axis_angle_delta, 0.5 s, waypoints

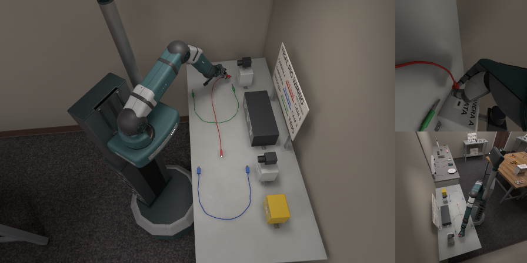R 105 711 919, 51 42 -75, -63 77 0, 5, tips 17 32 124, 16 58 126, 7 45 63. Base. Camera 615 -296 2024, -34 43 -84, 84 54 -6

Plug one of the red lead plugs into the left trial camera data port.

position: 2.7 2.0 -0.2; rotation: 0.30 -0.39 -0.87 1.8; gripper: 0.0; thumb: 0.2 3.1 -1.3; index: 0.5 -3.1 -1.6; middle: 0.0 0.0 0.0
base: 0.0 0.0 0.0
